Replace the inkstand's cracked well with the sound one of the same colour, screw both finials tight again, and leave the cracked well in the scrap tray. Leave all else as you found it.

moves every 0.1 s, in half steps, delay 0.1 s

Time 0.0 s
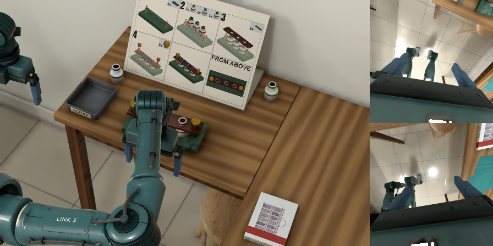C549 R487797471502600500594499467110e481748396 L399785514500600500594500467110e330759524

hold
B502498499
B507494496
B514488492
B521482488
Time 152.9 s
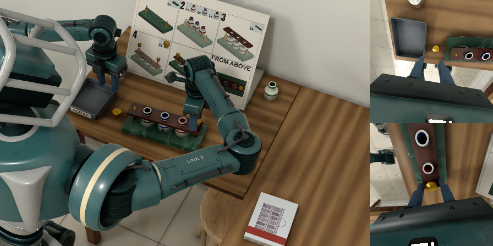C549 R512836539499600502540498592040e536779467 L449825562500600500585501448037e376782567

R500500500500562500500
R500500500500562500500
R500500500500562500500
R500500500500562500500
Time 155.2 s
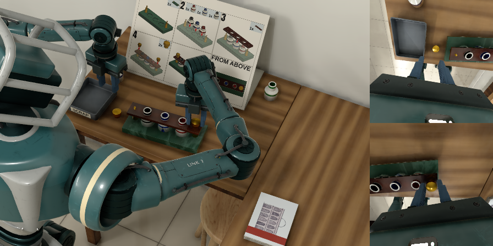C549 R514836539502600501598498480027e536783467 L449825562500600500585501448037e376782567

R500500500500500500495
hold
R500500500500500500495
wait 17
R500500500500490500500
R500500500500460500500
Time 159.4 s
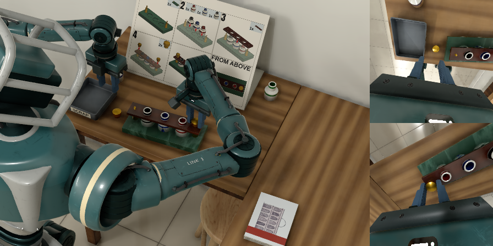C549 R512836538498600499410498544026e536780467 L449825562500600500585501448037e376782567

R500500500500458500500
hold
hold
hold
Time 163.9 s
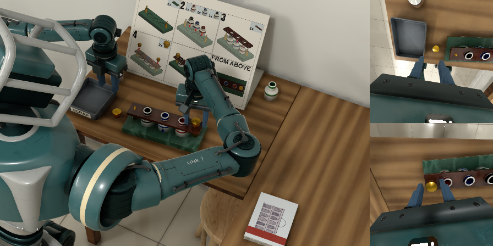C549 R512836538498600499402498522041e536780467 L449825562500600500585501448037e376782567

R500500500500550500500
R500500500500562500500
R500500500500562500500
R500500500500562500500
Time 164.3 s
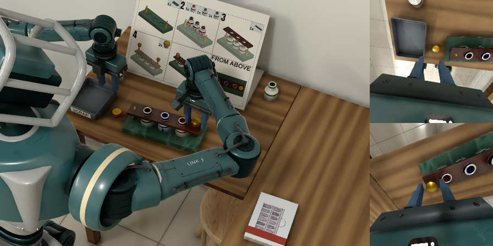C549 R512836538498600500419498559041e536782467 L449825562500600500585501448037e376782567

R500500500500562500500
R500500500500562500500
R499500501500564500500
R499500501500564500500
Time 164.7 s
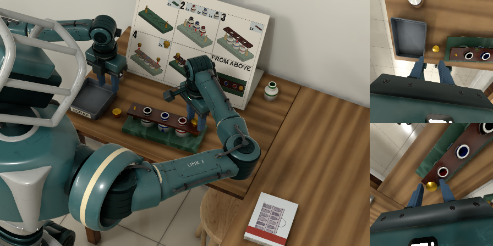C549 R512836539498600501454498589041e536783467 L449825562500600500585501448037e376782567

R500500500500562500500
R501500501500562500500
R501500501500562500500
R500500500500562500500
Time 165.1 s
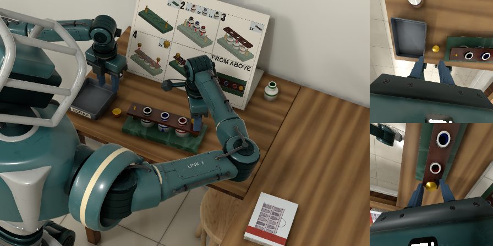C549 R512836539498600502499498600041e535785467 L449825562500600500585501448037e376782567

R500500497500562500500
R501500499500562500500
R500502500500562500500
R499502501500564500500
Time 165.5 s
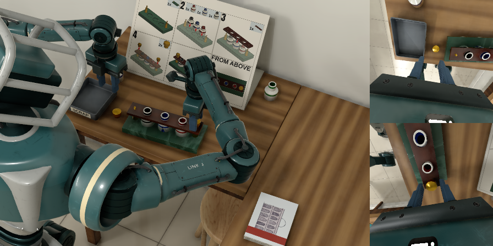C549 R512836539500600502544498590041e535786466 L449825562500600500585501448037e376782567

R499500501500562500500
R500498500500562500500
R500500500499562501500
R500500500499562501500
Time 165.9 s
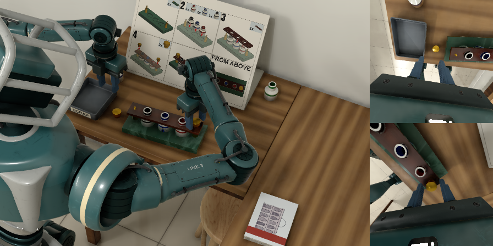C549 R513836540500600502580499560041e534788467 L449825562500600500585501448037e376782567

R500500500500562500500
R500500500500562500500
R500500500500562500500
R501500499500562500500
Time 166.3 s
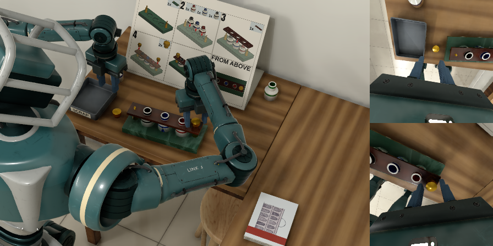C549 R513836540501600502598499518041e534790467 L449825562500600500585501448037e376782567

R499500499500562500500
R499500499500558500500
R500500500500534500500
hold
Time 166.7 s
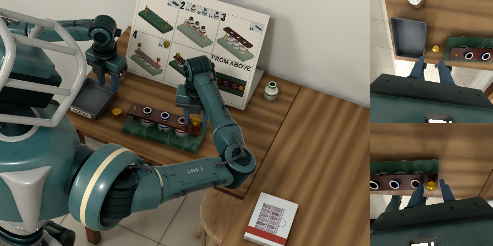C549 R513836539502600501598499480041e533791466 L449825562500600500585501448037e376782567

hold
R499500501500500500500
hold
hold
hold
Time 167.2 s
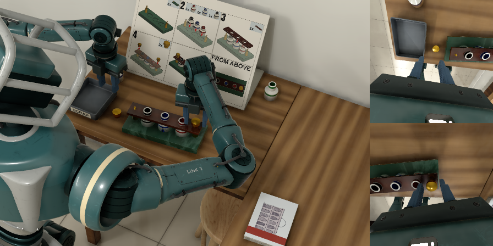C549 R513836539502600501598499480041e533791467 L449825562500600500585501448037e376782567

R500500500500500500495
hold
R500500500500500500495
hold
R500500500500500500495
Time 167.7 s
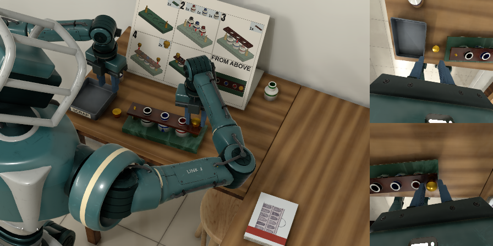C549 R513836539502600501598499480032e533791467 L449825562500600500585501448037e376782567

hold
R500500500500500500495
hold
hold
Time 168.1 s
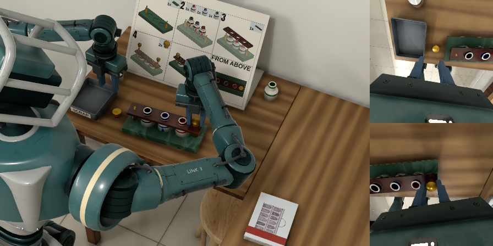C549 R513836539502600501598499480026e533791467 L449825562500600500585501448037e376782567

hold
R500500500500500500495
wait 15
R500500500500492500500
R500500500500464500500
R500500500500434500500
R500500500500422500500
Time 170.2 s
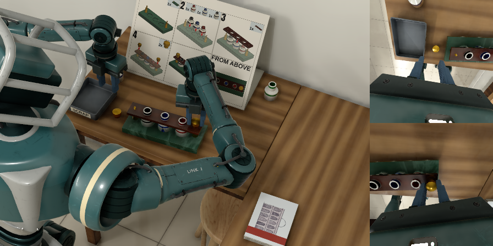C549 R513836539501600501600499497026e533791467 L449825562500600500585501448037e376782567

R500500500500420500500
R500500500500420500500
R500500500500420500500
R500500500500418500500
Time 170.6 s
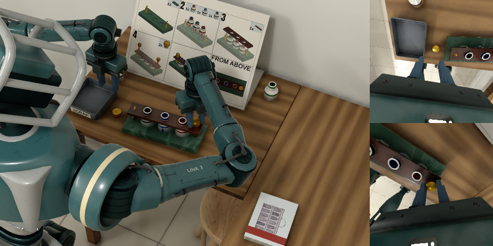C549 R513836540500600502584499554026e534789467 L449825562500600500585501448037e376782567

R500500500500418500500
R500500500500420500500
R500500500500420500500
R500500500500420500500
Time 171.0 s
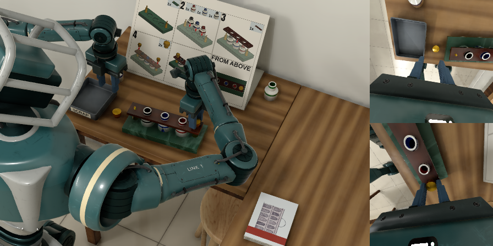C549 R512836539499600502539499592026e534788467 L449825562500600500585501448037e376782567

R500500500500420500500
R500500500500420500500
R500500500500420500500
R500500500500418500500
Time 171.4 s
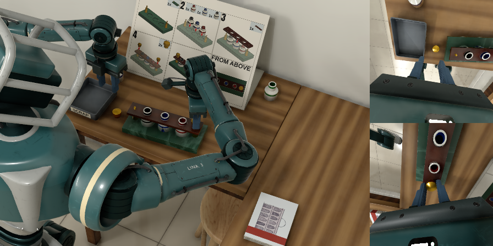C549 R512836539498600501480499598026e535787467 L449825562500600500585501448037e376782567

R500500500500420500500
R500500500500420500500
R500500500500418500500
R500500500500418500500
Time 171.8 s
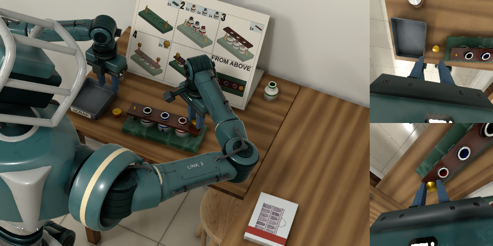C549 R512836538498600500429499570026e535785467 L449825562500600500585501448037e376782567

R500500500500420500500
R500500500500428500500
R500500500500456500500
hold
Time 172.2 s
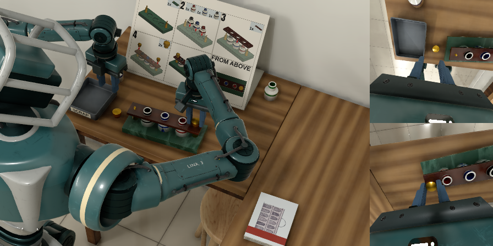C549 R512836538498600499403499523026e535785467 L449825562500600500585501448037e376782567

hold
hold
hold
R500498500
hold
hold
R500496500
R500500500
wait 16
R500500500500500500514
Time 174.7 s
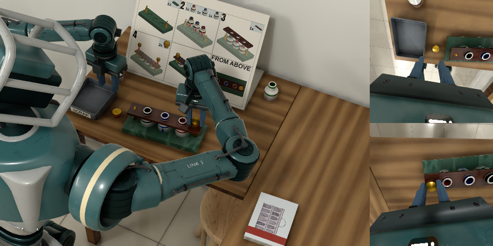C549 R512836538498600499402499521026e535785467 L449825562500600500585501448037e376782567

hold
hold
hold
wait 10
R500500500500510500500
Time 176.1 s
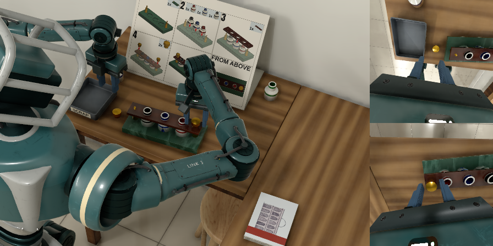C549 R512836538498600499402499521040e535785467 L449825562500600500585501448037e376782567

R500500500500534500500
R500500500500554500500
R500500500500562500500
R500500500500562500500
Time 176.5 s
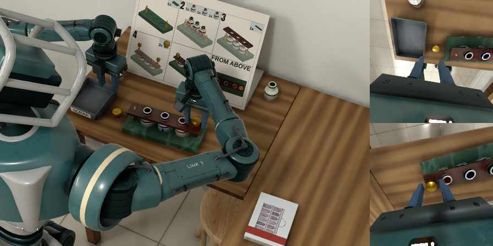C549 R512836538498600499412499547040e535786467 L449825562500600500585501448037e376782567

R500500500500562500500
R500500500500562500500
R500500500500562500500
R500500500500562500500
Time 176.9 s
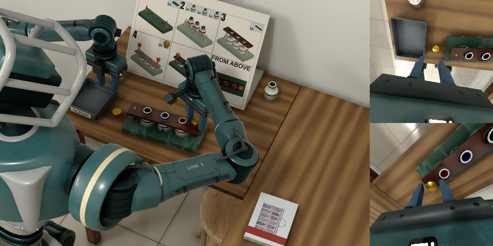C549 R512836538498600500442498582040e534787467 L449825562500600500585501448037e376782567

R499500501500562500500
R499500501500562500500
R500500500500562500500
R500500500500562500500
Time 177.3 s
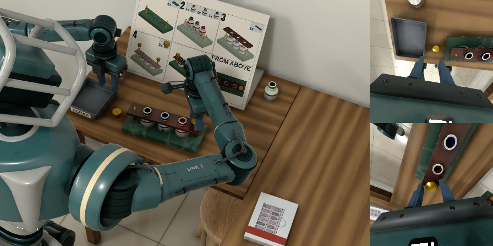C549 R512836539498600501484498599040e534789467 L449825562500600500585501448037e376782567

R499500499500562500500
R500502500500562500500
R500500500500564500500
R500500500500562500500
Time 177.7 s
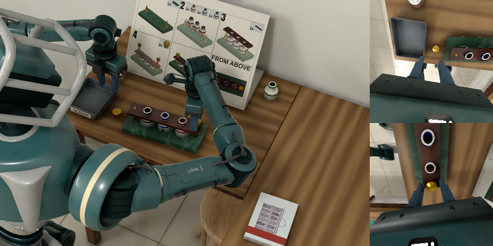C549 R512836539499600502530498595040e533791466 L449825562500600500585501448037e376782567

R500500500500562500500
R500500500500562500500
R499500501500562500500
R499500501500562500500
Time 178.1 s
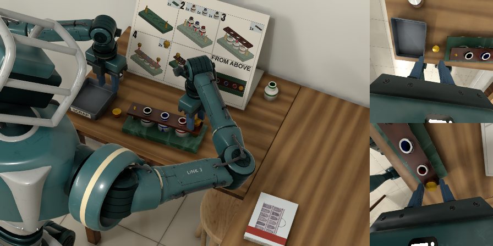C549 R513836539500600502570498571040e533793467 L449825562500600500585501448037e376782567

R500500500499562501500
R501500499499562501500
R501500499500564500500
R500500500500564500500
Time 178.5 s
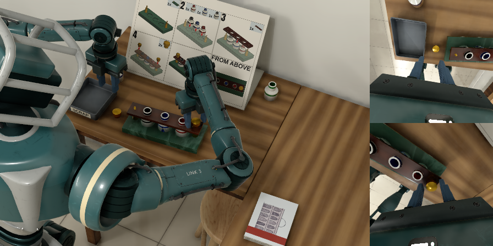C549 R513836540500600502595499533040e532795467 L449825562500600500585501448037e376782567

R500500500500562500500
R500500500500562500500
R500500500500552500500
R500500500500528500500
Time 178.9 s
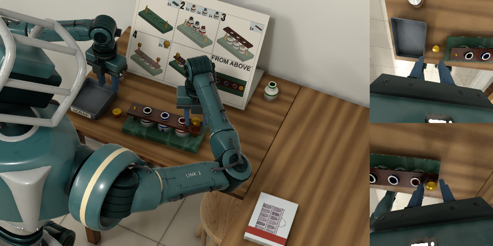C549 R513836539501600501599499487040e531797467 L449825562500600500585501448037e376782567

hold
hold
hold
R501500501
hold
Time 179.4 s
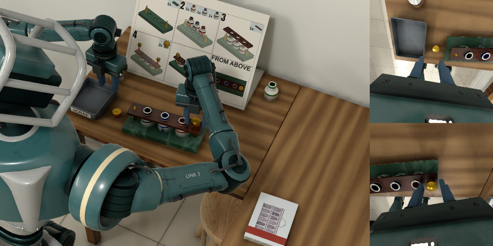C549 R514836539501600501598499480040e530798467 L449825562500600500585501448037e376782567

hold
hold
R500500500500500500495
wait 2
R500500500500500500495
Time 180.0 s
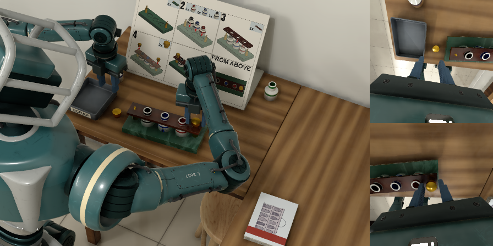C549 R514836539501600501598499480035e530798467 L449825562500600500585501448037e376782567

hold
R500500500500500500495
hold
R500500500500500500495
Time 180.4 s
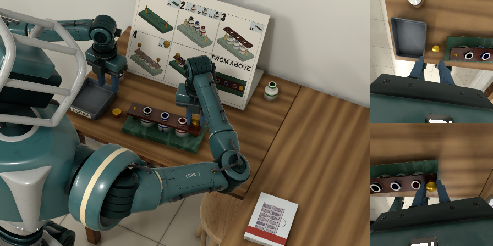C549 R514836540501600501598499480026e530798467 L449825562500600500585501448037e376782567

hold
hold
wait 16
R500500500500488500500
R500500500500458500500
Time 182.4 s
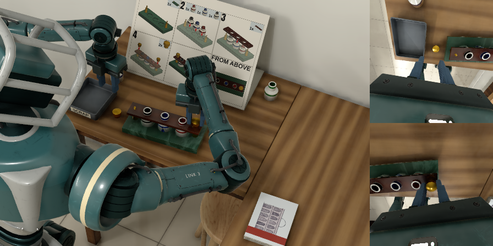C549 R513836540501600501599499483026e530797467 L449825562500600500585501448037e376782567

R500500500500432500500
R500500500500420500500
R500500500500420500500
R500500500500420500500
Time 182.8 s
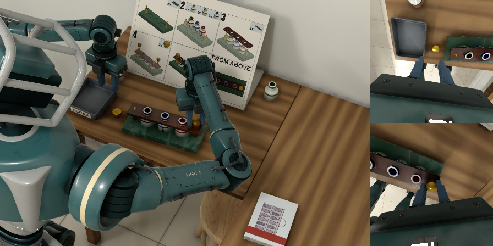C549 R513836540500600502593499536026e532795467 L449825562500600500585501448037e376782567

R499500499500418500500
R499500499500418500500
R500500500500420500500
R500500500500420500500
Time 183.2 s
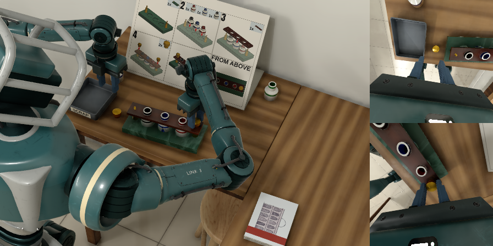C549 R512836540499600502556499583026e532793467 L449825562500600500585501448037e376782567

R500500500500420500500
R500500500500420500500
R500500500500420500500
R500500500500418500500
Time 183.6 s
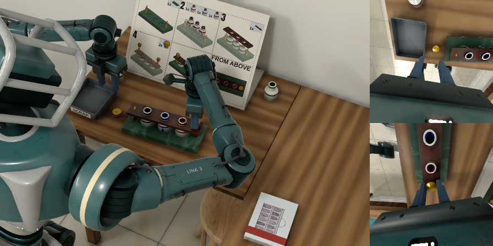C549 R512836539498600501500499600026e533791467 L449825562500600500585501448037e376782567

R500500500500420500500
R500500500500420500500
R500500500500420500500
R500500500500420500500
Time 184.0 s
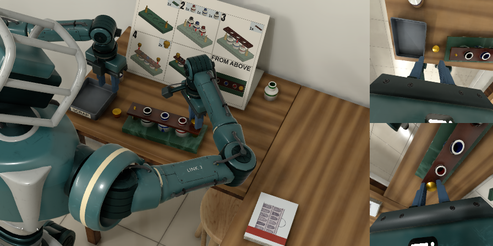C549 R512836538498600500444499583026e534789467 L449825562500600500585501448037e376782567

R500500500500418500500
R500500500500418500500
R500500500500420500500
R500500500500432500500
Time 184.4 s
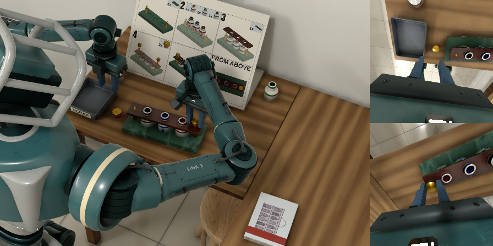C549 R512836538499600499407499536026e534788467 L449825562500600500585501448037e376782567

R500500500500462500500
hold
hold
hold
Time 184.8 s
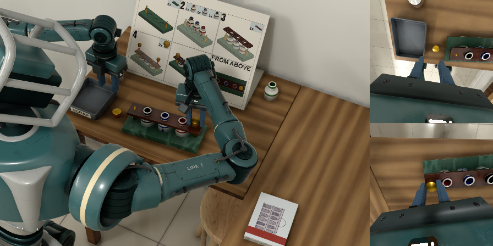C549 R512836538499600499402499520026e534787467 L449825562500600500585501448037e376782567

hold
R500498500
hold
hold
R500496500
hold
R500500500
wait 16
R500500500500500500515
hold
hold
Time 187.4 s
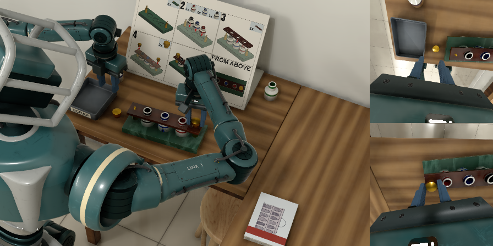C549 R512836538499600499402499521038e534788467 L449825562500600500585501448037e376782567

hold
hold
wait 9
R500500500500510500500
R500500500500534500500
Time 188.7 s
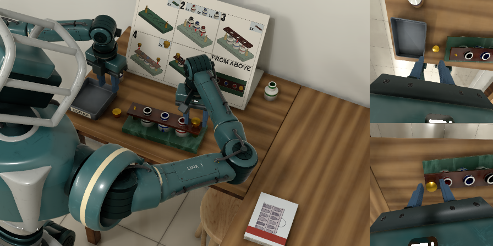C549 R512836538499600499403499523041e534788467 L449825562500600500585501448037e376782567

R500500500500554500500
R500500500500562500500
R500500500500562500500
R499500501500562500500
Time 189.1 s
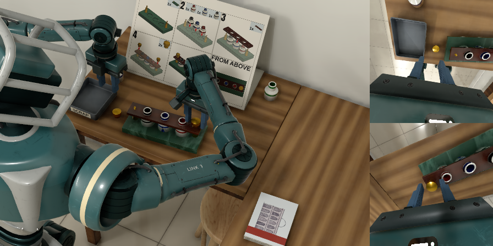C549 R512836538498600499421499561041e534789467 L449825562500600500585501448037e376782567

R499500501500562500500
R500500500500562500500
R501500501500562500500
R500500500500562500500
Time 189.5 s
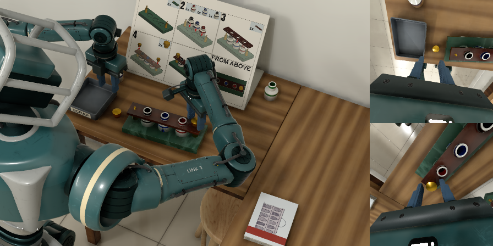C549 R512836539498600500457499590041e533791467 L449825562500600500585501448037e376782567

R500500500500562500500
R500500500500562500500
R500500500500562500500
R500500500500562500500
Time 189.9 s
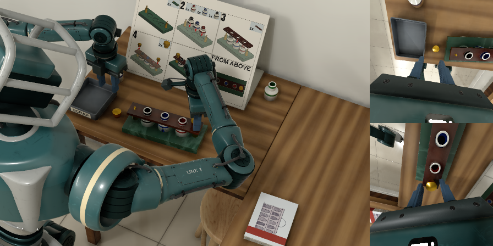C549 R512836539498600501508499600041e532793467 L449825562500600500585501448037e376782567

R500500500500562500500
R500500500500562500500
R500500500500562500500
R499502499500564500500
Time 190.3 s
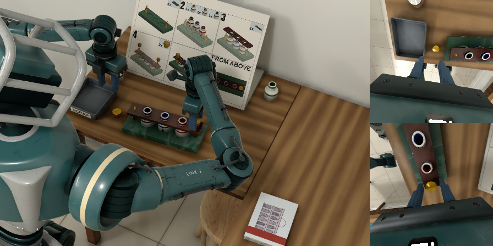C549 R512836539499600502547499588041e532795467 L449825562500600500585501448037e376782567

R500500500500562500500
R500500500500562500500
R500500500500562500500
R500500500500562500500
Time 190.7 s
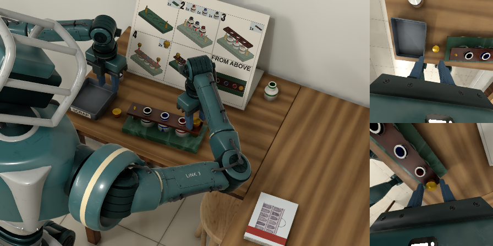C549 R513836539500600502581499558041e531797467 L449825562500600500585501448037e376782567

R500500500500562500500
R499500501500562500500
R500500503500562500500
R501500501500562500500
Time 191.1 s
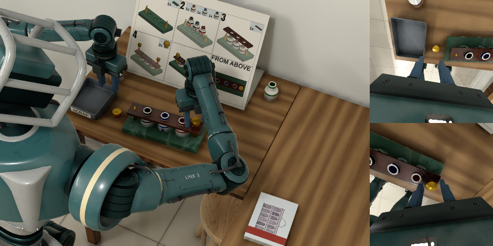C549 R513836540501600502599499515041e529800467 L449825562500600500585501448037e376782567

R501500499499562501500
R500500500500552500500
R500502500500530500500
R500500500
